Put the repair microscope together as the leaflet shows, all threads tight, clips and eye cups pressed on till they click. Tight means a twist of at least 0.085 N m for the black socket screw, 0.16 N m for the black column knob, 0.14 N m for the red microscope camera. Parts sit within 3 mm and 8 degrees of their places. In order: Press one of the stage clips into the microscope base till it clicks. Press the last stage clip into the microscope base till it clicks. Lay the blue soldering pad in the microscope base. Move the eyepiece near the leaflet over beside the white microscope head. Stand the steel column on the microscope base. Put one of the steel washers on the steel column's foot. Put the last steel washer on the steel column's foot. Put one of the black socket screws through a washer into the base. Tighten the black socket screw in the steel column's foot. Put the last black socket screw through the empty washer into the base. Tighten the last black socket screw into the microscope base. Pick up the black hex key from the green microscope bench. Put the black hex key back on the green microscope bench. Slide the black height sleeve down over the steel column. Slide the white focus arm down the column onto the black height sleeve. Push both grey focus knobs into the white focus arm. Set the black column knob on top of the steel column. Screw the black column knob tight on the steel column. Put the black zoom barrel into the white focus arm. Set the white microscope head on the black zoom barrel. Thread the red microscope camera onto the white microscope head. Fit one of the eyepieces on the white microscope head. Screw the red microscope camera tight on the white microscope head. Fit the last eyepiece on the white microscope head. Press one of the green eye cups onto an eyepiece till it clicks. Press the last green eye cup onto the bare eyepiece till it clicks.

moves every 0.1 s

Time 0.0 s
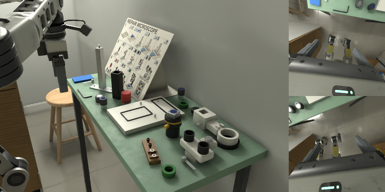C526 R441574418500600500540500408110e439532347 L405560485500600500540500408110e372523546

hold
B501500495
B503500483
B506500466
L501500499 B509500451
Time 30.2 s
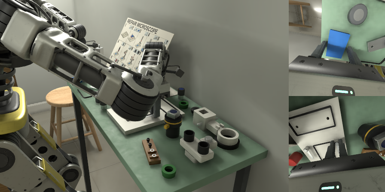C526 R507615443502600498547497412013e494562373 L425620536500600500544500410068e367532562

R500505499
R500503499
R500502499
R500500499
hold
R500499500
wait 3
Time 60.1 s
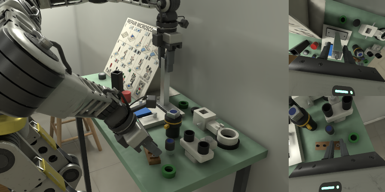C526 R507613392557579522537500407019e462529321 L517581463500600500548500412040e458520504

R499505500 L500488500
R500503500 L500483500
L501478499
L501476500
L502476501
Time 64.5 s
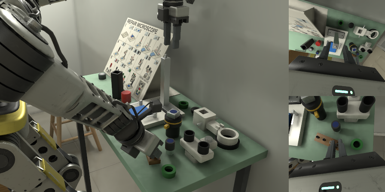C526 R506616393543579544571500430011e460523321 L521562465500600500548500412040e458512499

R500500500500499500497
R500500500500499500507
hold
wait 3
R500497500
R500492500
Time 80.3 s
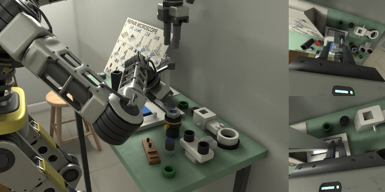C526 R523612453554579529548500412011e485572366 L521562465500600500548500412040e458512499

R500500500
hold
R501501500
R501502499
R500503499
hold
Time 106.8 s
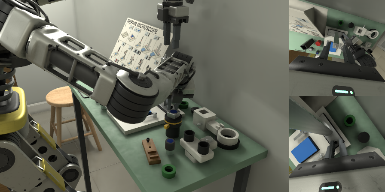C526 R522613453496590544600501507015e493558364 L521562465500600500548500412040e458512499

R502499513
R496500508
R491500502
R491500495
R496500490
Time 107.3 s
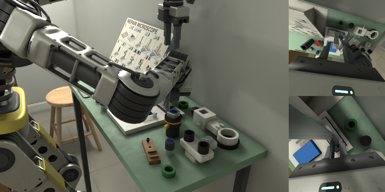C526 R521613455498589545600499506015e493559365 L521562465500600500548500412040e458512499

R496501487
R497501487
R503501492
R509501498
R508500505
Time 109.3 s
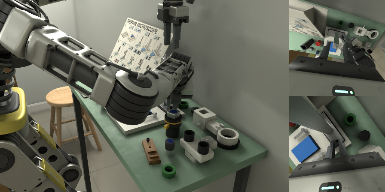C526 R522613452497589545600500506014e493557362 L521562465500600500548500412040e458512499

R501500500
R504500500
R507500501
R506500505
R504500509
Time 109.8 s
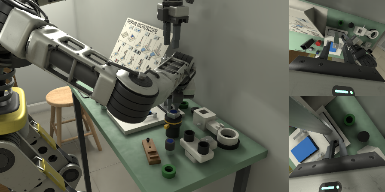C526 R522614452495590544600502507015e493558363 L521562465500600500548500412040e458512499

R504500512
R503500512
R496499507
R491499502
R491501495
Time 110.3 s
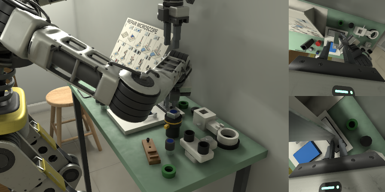C526 R521613456497589545600500506015e494558365 L521562465500600500548500412040e458512499

R496500491
R496501488
R497501488
R503501493
R509501499
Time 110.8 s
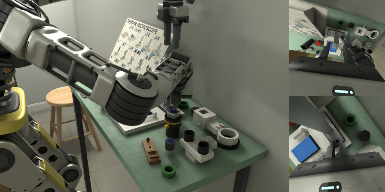C526 R522613452497589545600500506014e493558362 L521562465500600500548500412040e458512499

R510500505
R505500508
R505499510
R503499511
R497499507
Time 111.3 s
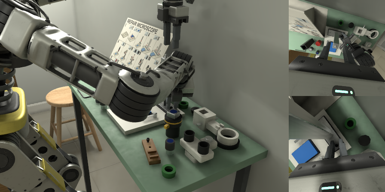C526 R522614456496590544600501507014e494559366 L521562465500600500548500412040e458512499

R491499502
R491500496
R496500493
R496501490
R498501489
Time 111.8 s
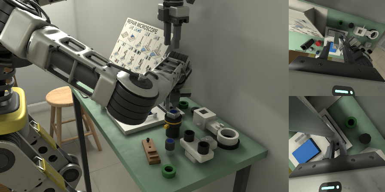C526 R521613453498589545600499506015e493558363 L521562465500600500548500412040e458512499

R504501493
R510501499
R509500504
R505500507
R505499510
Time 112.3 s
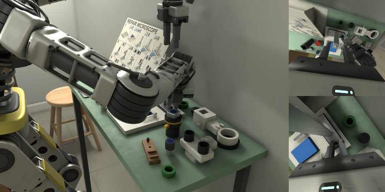C526 R522614454495590544600502507015e493558364 L521562465500600500548500412040e458512499

R504499510
R497498506
R491499501e499497495
R491501496
R496500493
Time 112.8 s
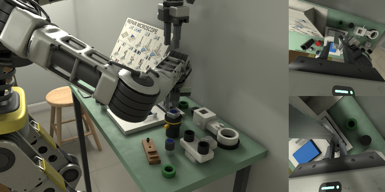C526 R521613455498589545600500506015e494558365 L521562465500600500548500412040e458512499

R496501491
R497501491
R504501494
R510501499
R509499504
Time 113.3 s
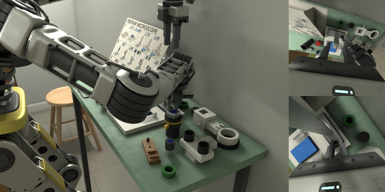C526 R522614453496590544600501507015e493558363 L521562465500600500548500412040e458512499

R505499507
R505499509
R504499509
R497499506
R491499501
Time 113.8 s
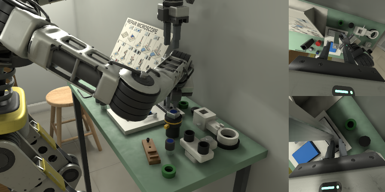C526 R522614456496590544600501507014e494558366 L521562465500600500548500412040e458512499

R491500496
R496500493
R497501491
R498501490
R503501494
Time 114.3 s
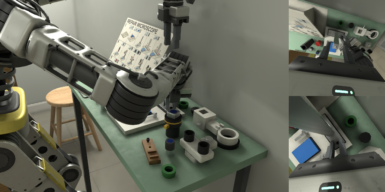C526 R521613453498589545600500506014e493558363 L521562465500600500548500412040e458512499

R510501499
R510500504
R505500506
R505500508
R504500509
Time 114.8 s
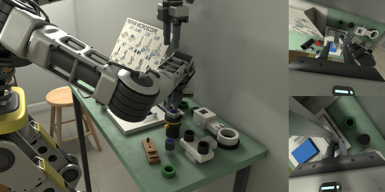C526 R522614455495590544600502507015e494558365 L521562465500600500548500412040e458512499

R501499505
R498499502
R498499500
hold
hold
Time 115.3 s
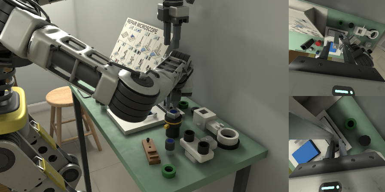C526 R522614455497589545600500506014e494558365 L521562465500600500548500412040e458512499

hold
R496500501
R492500500
R494500497
R495501494
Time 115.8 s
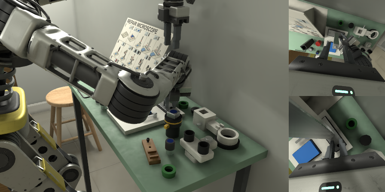C526 R521613455498589545600499506015e493558364 L521562465500600500548500412040e458512499

R495501492
R497501492
R503502495
R510502499
R509500504
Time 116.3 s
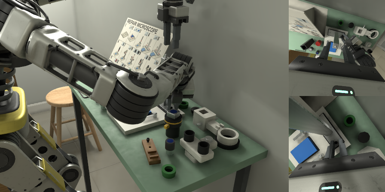C526 R522614453496590544600501507015e493558364 L521562465500600500548500412040e458512499

R505499506
R505499507
R504499507
R497499505
R491499501
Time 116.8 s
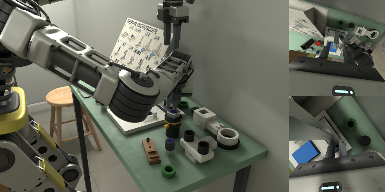C526 R521614456496590544600501507014e494559366 L521562465500600500548500412040e458512499

R491500497
R495500494
R495500493e500496493
R497501493
R504501495
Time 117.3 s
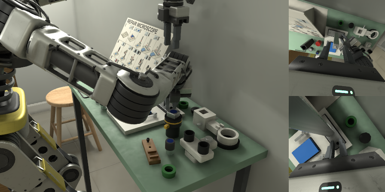C526 R521613453498589545600499506015e493558363 L521562465500600500548500412040e458512499

R510501498
R509500503
R505500506
R505499508
R504499508
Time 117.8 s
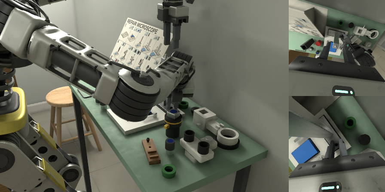C526 R522614455495590544600502507015e494558365 L521562465500600500548500412040e458512499

R497499505
R491499501
R491500497
R495500494
R497501492
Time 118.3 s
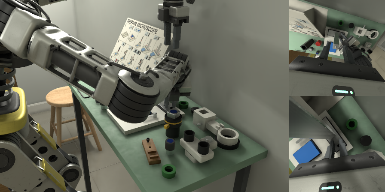C526 R521613455498589545600499506015e494558364 L521562465500600500548500412040e458512499

R498502490
R504502493
R510501498
R510500503
R505499506
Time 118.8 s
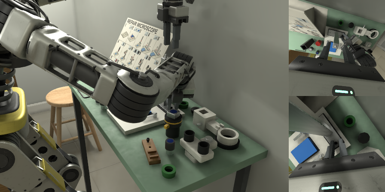C526 R522614453496590544600501507015e494558364 L521562465500600500548500412040e458512499

R505499508
R504500508
R498499504
R491499500
R491500497
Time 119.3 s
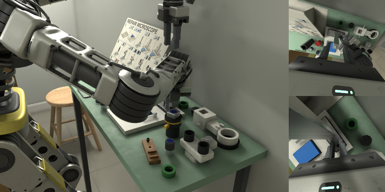C526 R521613455497589545600500506015e494558365 L521562465500600500548500412040e458512499

R496500495
R496501493
R497501492
R500501495
R503500500
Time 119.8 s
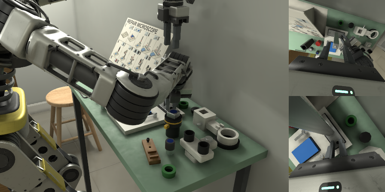C526 R521614453497589545600500506014e493558363 L521562465500600500548500412040e458512499

R503500504
R501500505
hold
hold
hold
R500500500500497500500
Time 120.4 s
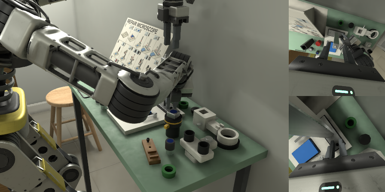C526 R522614454497589545600500506014e494558364 L521562465500600500548500412040e458512499

R500500500500492500500
R499500500500487500500
R498500500500484500500
R499500500500483500500
R499500500500483500500
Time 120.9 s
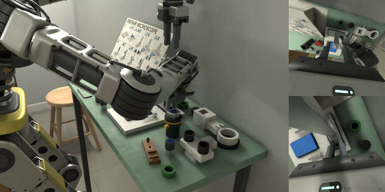C526 R521614454486590542595500530014e495558368 L521562465500600500548500412040e458512499

R499500500500483500500
R499500499500483500500e505495510
R499500499500483500500
R500500499500483500500
R499500499500483500500
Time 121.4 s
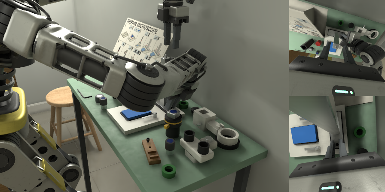C526 R521614454473589536581500559014e497557374 L521562465500600500548500412040e458512499

R499500499500483500500
R499500499500483500500
R499500499500483500500
R499500500500483500500
R500500499500484500500
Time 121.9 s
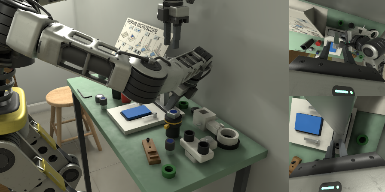C526 R520614454463589526558500582014e499556381 L521562465500600500548500412040e458512499

R500500499500487499500
R499500500499490499500
R500500500499495500500
R500500500
R500500500500500500500
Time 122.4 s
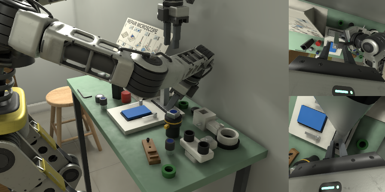C526 R520613453460589519545501589014e499555385 L521562465500600500548500412040e458512499

R500500500
R500500500500500500486
hold
hold
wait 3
R500500500500504500500
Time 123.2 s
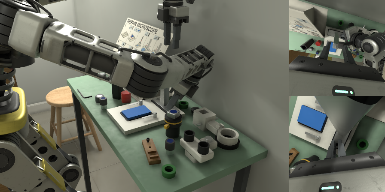C526 R520613453460589519545501590008e499555385 L521562465500600500548500412040e458512499

R501500500500508500500
R501500501500512500500
R501500501500515500500
R501500501500516500500
R501500501500517500500
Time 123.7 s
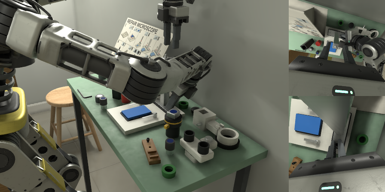C526 R520613454465589528564501577008e498557380 L521562465500600500548500412040e458512499

R501500501500517500500e498499484
R501500501500517500500e498498485
R501500501500516500500
R501500501500516500500
R501500501500517500500
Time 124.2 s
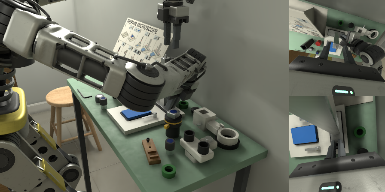C526 R521613454476590537585501553008e497557372 L521562465500600500548500412040e458512499

R501500500500517500500
R501500500501517500500
R501500500500516500500
R502500500500516500500
R502500500500517500500
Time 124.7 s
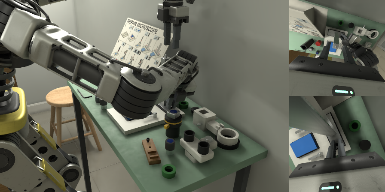C526 R521614454489589543597500524008e495558366 L521562465500600500548500412040e458512499

R502500500500517500500
R502500500500517500500
R502500500500517500500
R502500500500516500500
R502500500500516500500
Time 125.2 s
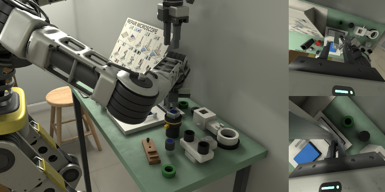C526 R522614454503589545600500492008e493558363 L521562465500600500548500412040e458512499

R502500500500517500500
R502500500500517500500
R502500500500517500500e500500499
R502500500500517500500
R501500499500517500500
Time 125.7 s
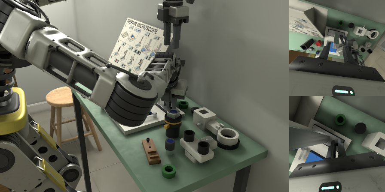C526 R522614454517589541592500461008e493559363 L521562465500600500548500412040e458512499

R501500499500517500500
R501500499500517500500
R501500499500516500500
R501500499500516500500
R501500499500513500500
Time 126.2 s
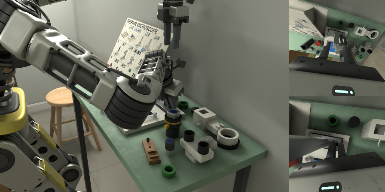C526 R523614454529589534575500434008e492562365 L521562465500600500548500412040e458512499

R501500499500509500500
R501500499500505500500
hold
hold
R501500500500500500515
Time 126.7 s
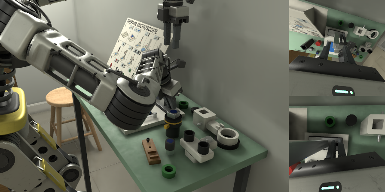C526 R523614454532589531569500427008e492563366 L521562465500600500548500412040e458512499

R501500500500500500505
hold
hold
hold
hold
R499500500500496500500
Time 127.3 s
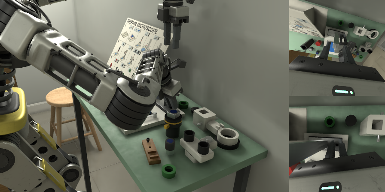C526 R523613454532589531569500427013e492563366 L521562465500600500548500412040e458512499

R499500500500492500500
R499500500500487500500
R499500501500483500500
R499500501500482500500
R499500501500482500500
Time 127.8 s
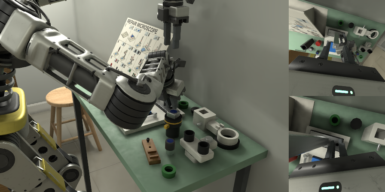C526 R523613454524589538585500447013e492561363 L521562465500600500548500412040e458512499

R499500500500482500500
R499500500500482500500
R499500500500482500500
R499500501500482500500
R499500500500482500500e503493502
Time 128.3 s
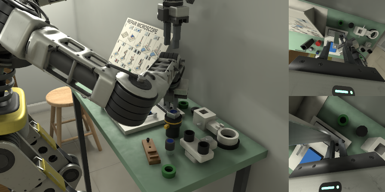C526 R522614454510589544598500478013e493558362 L521562465500600500548500412040e458512499

R498500501500482500500
R499500500500482500500
R498501500500482500500
R499499500500482500500
R499499500500482500500
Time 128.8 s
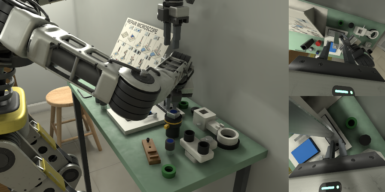C526 R521614454494589545599500512013e494557365 L521562465500600500548500412040e458512499

R499500500500482500500
R499500500500482500500
R499500500500482500500
R499500500500482500500
R499500499500482500500
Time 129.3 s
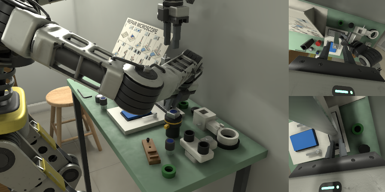C526 R521614454479589540589500545013e496557370 L521562465500600500548500412040e458512499

R499500499500482500500
R499500499499482500500
R499500500499482500500
R499500499500482499500
R499500499500482499500
